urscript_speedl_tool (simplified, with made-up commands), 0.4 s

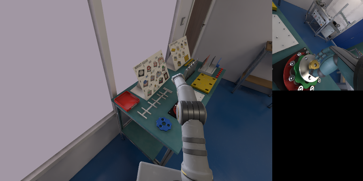R 354 590 484, 0 100 1, 84 0 -54, 38, tips 12 14 104, 18 64 105, 4 64 105. Base. Camera 1483, 0 68 73, 100 0 0

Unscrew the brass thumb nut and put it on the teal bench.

speedl(in_tool([-0.001, 0.000, 0.001, 0.00, 0.00, 0.03]), a=5)
rq_move(138)
set_thumb([0.000, 0.000, 0.000])
set_index([0.000, 0.000, 0.000])
set_middle([0.000, 0.000, 0.000])
set_base([0.000, 0.000, 0.000])
